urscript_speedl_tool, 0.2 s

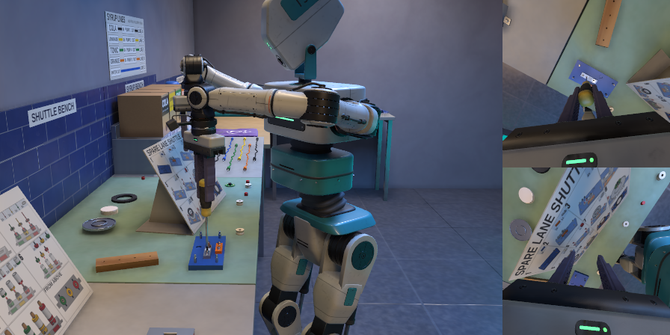R -182 315 1540, 0 100 -1, 96 0 28, 54. L -123 380 1219, 0 100 0, -61 0 79, 29. Base. Camera 565, 0 24 97, 100 1 0

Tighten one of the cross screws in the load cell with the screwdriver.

speedl(in_tool([0.000, 0.000, 0.000, 0.00, 0.00, 0.00]), a=5) # right
rq_move(147) # right
speedl(in_tool([0.001, 0.001, -0.020, 0.00, 0.03, 1.13]), a=5) # left
rq_move(255) # left
set_base([0.000, 0.000, 0.00])
